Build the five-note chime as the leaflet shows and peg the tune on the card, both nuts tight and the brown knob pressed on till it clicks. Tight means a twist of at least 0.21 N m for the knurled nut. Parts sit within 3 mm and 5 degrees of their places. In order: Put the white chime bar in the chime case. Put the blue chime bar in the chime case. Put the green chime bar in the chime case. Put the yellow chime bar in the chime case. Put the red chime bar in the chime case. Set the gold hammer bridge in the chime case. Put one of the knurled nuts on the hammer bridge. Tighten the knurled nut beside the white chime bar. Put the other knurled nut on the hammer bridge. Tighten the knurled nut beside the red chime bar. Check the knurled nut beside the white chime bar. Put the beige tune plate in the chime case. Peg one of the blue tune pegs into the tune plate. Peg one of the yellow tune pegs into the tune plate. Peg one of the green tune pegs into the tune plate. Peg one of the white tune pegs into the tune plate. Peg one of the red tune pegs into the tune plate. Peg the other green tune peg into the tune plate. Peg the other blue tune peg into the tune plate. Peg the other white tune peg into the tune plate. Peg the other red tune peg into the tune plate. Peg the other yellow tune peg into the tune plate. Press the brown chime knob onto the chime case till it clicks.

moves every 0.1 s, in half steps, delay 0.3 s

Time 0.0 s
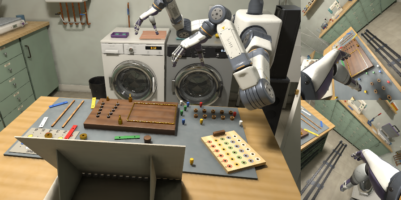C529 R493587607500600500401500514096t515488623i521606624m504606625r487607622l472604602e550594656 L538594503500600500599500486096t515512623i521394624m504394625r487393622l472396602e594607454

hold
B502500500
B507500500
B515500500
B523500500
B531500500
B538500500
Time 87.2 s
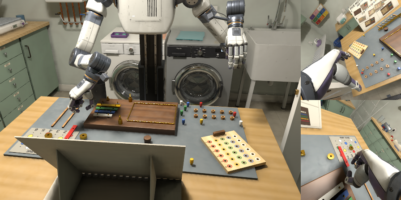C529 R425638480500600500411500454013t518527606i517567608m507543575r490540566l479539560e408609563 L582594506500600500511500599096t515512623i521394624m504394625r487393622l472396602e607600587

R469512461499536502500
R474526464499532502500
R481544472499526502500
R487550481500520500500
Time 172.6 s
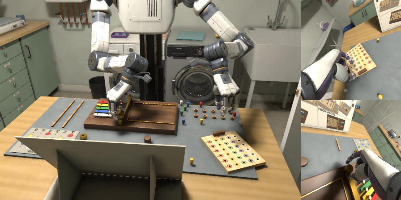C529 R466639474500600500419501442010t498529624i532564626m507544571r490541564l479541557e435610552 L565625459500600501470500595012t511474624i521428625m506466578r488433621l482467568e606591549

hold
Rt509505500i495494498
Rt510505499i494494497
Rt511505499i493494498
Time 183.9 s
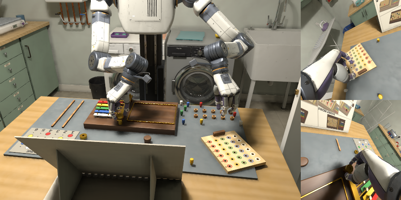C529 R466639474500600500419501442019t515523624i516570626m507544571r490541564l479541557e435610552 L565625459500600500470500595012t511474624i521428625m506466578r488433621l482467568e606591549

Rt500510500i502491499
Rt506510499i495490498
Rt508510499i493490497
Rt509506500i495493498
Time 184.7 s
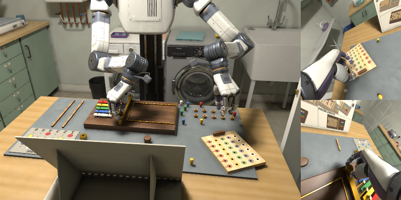C529 R466639474500600500419501442003t500534624i529560625m507544571r490541564l479541557e435610552 L565625459500600501470500595012t511474624i521428625m506466578r488433621l482467568e606591549

Rt512506498i493493497
Rt512508498i493493497
Rt510509498i494491498
Rt508510497
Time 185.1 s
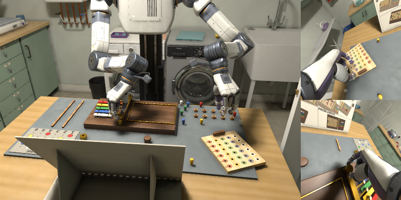C529 R466639474500600500419501442009t505530624i525563626m507544571r490541564l479541557e435610552 L565625459500600501470500595012t511474624i521428625m506466578r488433621l482467568e606591549

Rt503498500i497501500
Rt501495499i499504499
Rt499495500i501504499
Rt494498500i506502500
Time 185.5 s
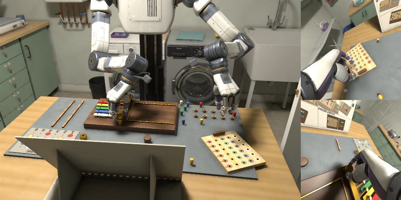C529 R466639474500600500419501442013t513527625i516566626m507544571r490541564l479541557e435610552 L565625459500600501470500595012t511474624i521428625m506466578r488433621l482467568e606591549

Rt488502500i512498500
Rt485507500i515494500
Rt488509500i511492500
Rt495509500i504492500
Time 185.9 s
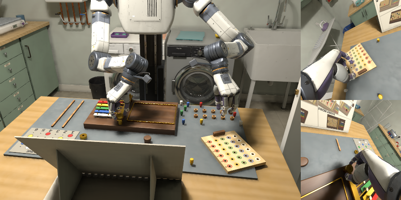C529 R466639474500600500419501442020t513523624i517570625m507544571r490541564l479541557e435610552 L565625459500600501470500595012t511474624i521428625m506466578r488433621l482467568e606591549

Rt504510500i497490499
Rt508510499i494489497
Rt509506500i495492498
Rt509505500i495493498
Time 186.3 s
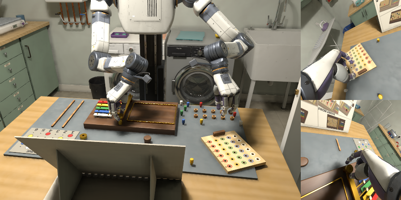C529 R466639474500600500419501442009t498529625i532563626m507544571r490541564l479541557e435610552 L565625459500600501470500595012t511474624i521428625m506466578r488433621l482467568e606591549

Rt509505499i494494497
Rt510505499i494494497
Rt511505498i493494497
Rt512506498i493494497
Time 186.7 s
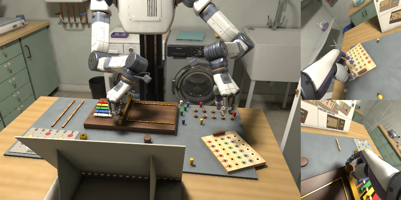C529 R466639474500600500419501442004t501533625i529560626m507544571r490541564l479541557e435610552 L565625459500600501470500595012t511474624i521428625m506466578r488433621l482467568e606591549

Rt512507498i493493497
Rt511508498i494492497
Rt509509498i496491498
Rt504499500i497500500
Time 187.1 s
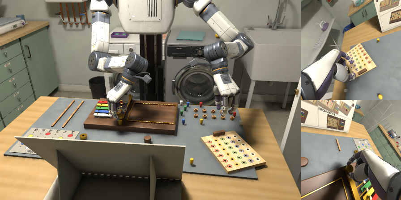C529 R466639474500600500419501442010t506529624i523564626m507544571r490541564l479541557e435610552 L565625459500600501470499595012t511474624i521428625m506466578r488433621l482467568e606591549

Rt502496500i499503500
Rt501495500i500504500
Rt496497500i503503500
Rt490500500i509500500
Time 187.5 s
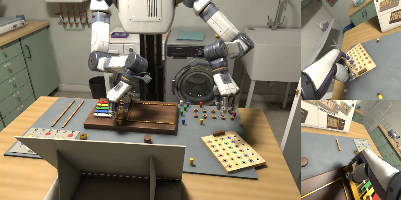C529 R466639474500600500419501442013t514527625i516566626m507544571r490541564l479541557e435610552 L565625459500600501470500595012t511474624i521428625m506466578r488433621l482467568e606591549

Rt485505500i514495500
Rt486508500i514492500
Rt492509499i507492499
Rt501510499i500491498
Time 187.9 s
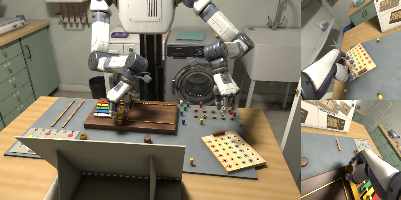C529 R466639474500600500419501442019t511523625i519570626m507544571r490541564l479541557e435610552 L565625459500600501470500595012t511474624i521428625m506466578r488433621l482467568e606591549

Rt507511499i494490498
Rt508509499i494490498
Rt509505500i495493498
R500502500
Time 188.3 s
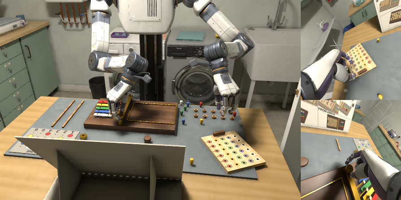C529 R466639474500600500419501442005t498533624i531560625m507544571r490541564l479541557e435610552 L565625459500600501470500595012t511474624i521428625m506466578r488433621l482467568e606591549

Rt509505500i495494498
Rt510505499i495494497
Rt510505499i494494498
Rt511506498i494494497
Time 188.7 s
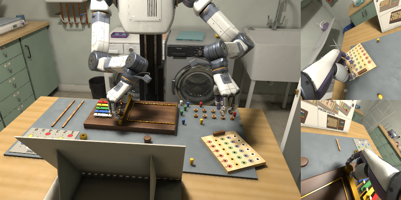C529 R466639474500600500419501442004t501533624i529559625m507544571r490541564l479541557e435610552 L565625459500600501470500595012t511474624i521428625m506466578r488433621l482467568e606591549

Ri494493497
Rt510507498i495493497
hold
Rt501498500i500502500
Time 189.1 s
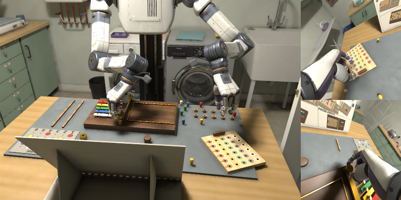C529 R466639474500600500419500442009t504530624i525563626m507544571r490541564l479541557e435610552 L565625459500600501470500595012t511474624i521428625m506466578r488433621l482467568e606591549

Rt499495500i502504500
Rt498496500
Rt494499500i505501500
Rt491503500i508497500
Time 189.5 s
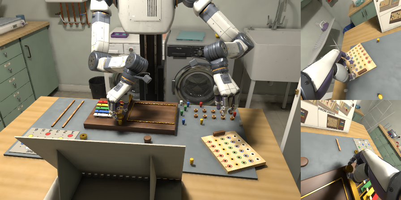C529 R466639474500600500419500442012t509528624i521566626m507544571r490541564l479541557e435610552 L565625459500600501470500595012t511474624i521428625m506466578r488433621l482467568e606591549

Rt490506500i509494500
Rt494507500i506493500
Rt500508500i500493499
Rt506510499i495491498
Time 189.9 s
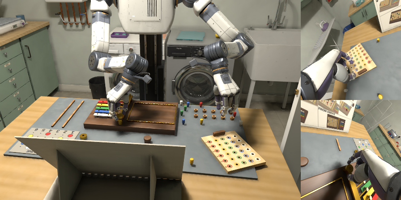C529 R466639474500600500419501442017t505524624i525568626m507544571r490541564l479541557e435610552 L565625459500600501470500595012t511474624i521428625m506466578r488433621l482467568e606591549

Rt509510499i494490497
Rt509506500i496493498
Rt508505500
Ri496494498
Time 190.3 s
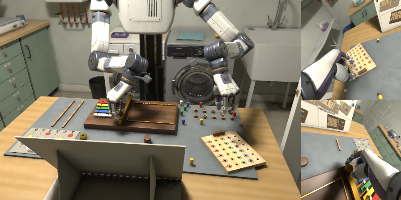C529 R466639474500600500419501442003t499534624i530559625m507544571r490541564l479541557e435610552 L565625459500600501470500595012t511474624i521428625m506466578r488433621l482467568e606591549

hold
hold
Rt507505500i496494498
hold
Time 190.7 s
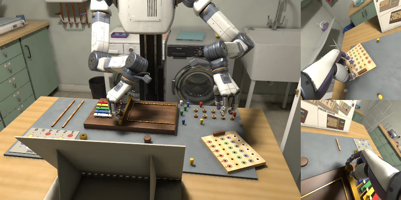C529 R466639474500600500419501442003t501534624i529559625m507544571r490541564l479541557e435610552 L565625459500600500470500595012t511474624i521428625m506466578r488433621l482467568e606591549

Rt508506499
hold
Rt505507499
Rt500502500i500498499
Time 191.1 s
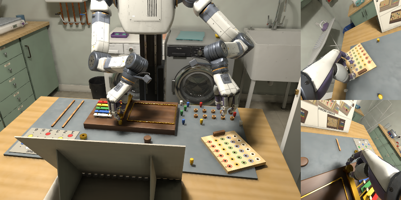C529 R466639474500600500419501442005t502533625i528560625m507544571r490541564l479541557e435610552 L565625459500600501470500595012t511474624i521428625m506466578r488433621l482467568e606591549

Rt497497500i503503500
Rt497496500i503504500
Rt502494500i499506500
Rt508493500i492507500
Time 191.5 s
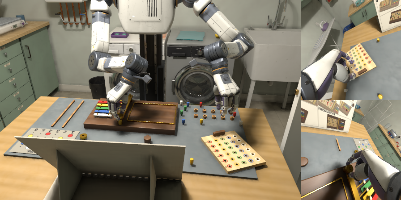C529 R466639474500600500419501442006t501532624i528561625m507544571r490541564l479541557e435610552 L565625459500600501470500595012t511474624i521428625m506466578r488433621l482467568e606591549

Rt513494500i487506500
Rt501500500i499500500
Rt500501500i500500501m500500501
Rt505499500i495501500m499499503r500500502l500499501
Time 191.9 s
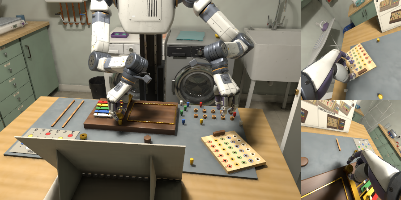C529 R466639474500600500419501442016t505525624i525568625m507544571r490541564l479541557e435610552 L565625459500600501470500595012t511474624i521428625m506466578r488433621l482467568e606591549

Rt508498500m499499504l500500502
Rt506494500i494505499l500500502
R500498500t502495500i498505500m500500501r500499501l500499501
hold
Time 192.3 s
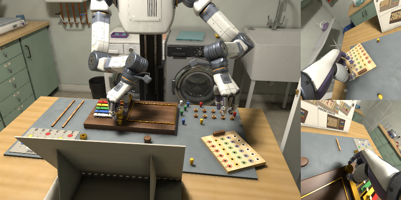C529 R466639474500600500419501442018t511524625i519570626m506544573r490541565l479540557e435610552 L565625459500600501470500595012t511474624i521428625m506466578r488433621l482467568e606591549

Rl500499501
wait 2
R500500500500496500500
R500500500500484500500
R502500501500470500500
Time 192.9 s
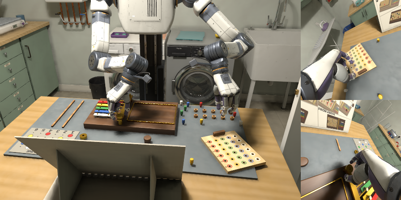C529 R466639474500600500419501442026t515519625i515575626m506543574r490540566l479539560e435610552 L565625459500600501470500595012t511474624i521428625m506466578r488433621l482467568e606591549

R503500500500450500500
R503500500500432500500e429498514
R500500500498416499500e409492515
R498498499498406499500e399482515
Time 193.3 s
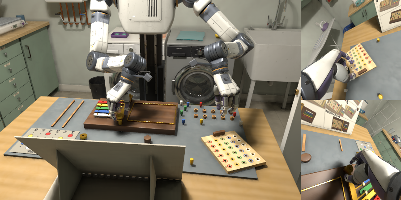C529 R466639474500600500428500431026t515519625i515575626m506543574r490540566l479539560e432610553 L565625459500600501470499595012t511474624i521428625m506466578r488433621l482467568e606591549

R498498499500402497500e402474512
R500498500501400498500e407464504
R500500500500398497500e412456497
R500498500500400497500
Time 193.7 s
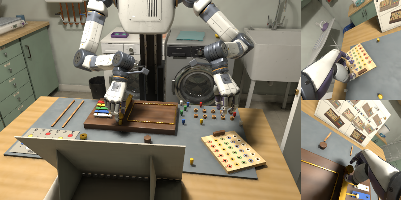C529 R466639474499600500478500402026t515519625i515575626m506543574r490540566l479539560e416609556 L565625459500600501470500595012t511474624i521428625m506466578r488433621l482467568e606591549

R497500500500400497500
R498498499500402497500
R500498497500412497500
R500496497500424497500
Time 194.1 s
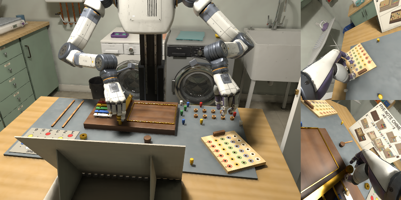C529 R466639474499600501546501411026t515519625i515575626m506543574r490540566l479539560e399600555 L565625459500600500470500595012t511474624i521428625m506466578r488433621l482467568e606591549

R501498498500440497500
R501498498501458498500
R502500501501478498500
hold
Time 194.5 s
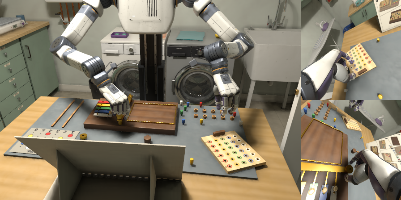C529 R466639474500600500587500451026t515519625i515575626m506543574r490540566l479539560e393591548 L565625459500600501470500595012t511474624i521428625m506466578r488433621l482467568e606591549

hold
hold
R497502500t500506500i500494500
hold
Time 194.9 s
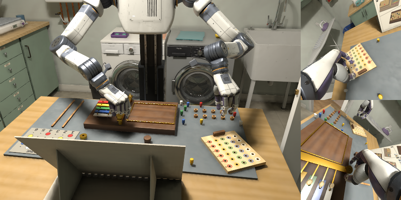C529 R466638474501600500593499464026t515519625i515575626m506543574r490540566l479539560e394589546 L565625459500600501470500595012t511474624i521428625m506466578r488433621l482467568e606591549

Rt500506500i500493500
Rt500505500i500493500
Rt500505500i500493500
Rt500500499i500493500
R500500500t501506498i501493498
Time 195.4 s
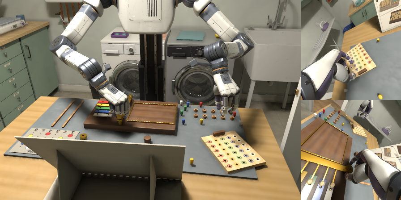C529 R466639474501600500593499464017t515524625i515570626m506543574r490540566l479539560e394589546 L565625459500600501470500595012t511474624i521428625m506466578r488433621l482467568e606591549

Rt502518495i503482494m500500497r500500498l500500498
Rt503529490i505473488r500500497
Rt503533488i505470486m500500497l501500497
Rm500500497r500500497
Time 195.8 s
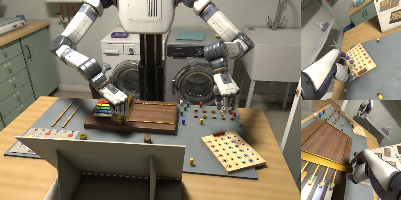C529 R466639474501600500593499464013t515525624i515564626m506543574r490540566l479539560e394589546 L565625459500600501470500595012t511474624i521428625m506466578r488433621l482467568e606591549

Rm500500497r500500497l501501497
Rt504531488m500500497
R500500500500502500500m500500497r500500497l500500498
R499500502500506500500m500500497l500500498
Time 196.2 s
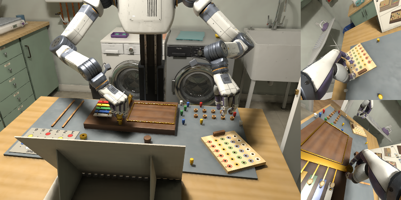C529 R466639474501600500593499464011t515527624i516563626m506544570r490540562l479539557e394589546 L565625459500600501470500595012t511474624i521428625m506466578r488433621l482467568e606591549

R499500502500510500500m500500497r500501497l500500498
R500500500500516500500
R500500500500520500500m500500497r500501498l500501498
R500500500500526500500
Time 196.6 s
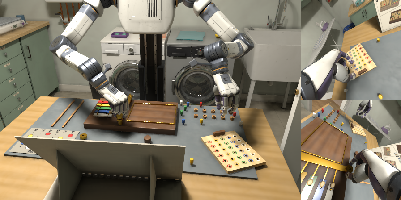C529 R466639474501600500593499462011t515527624i516564626m506544567r490540559l479540554e394590546 L565625459500600501470500595012t511474624i521428625m506466578r488433621l482467568e606591549

R500500500500530500500
R500500500500536500500t506531488m500501499r499501499l500501499
R500500500500540500500
R500500500500540500500
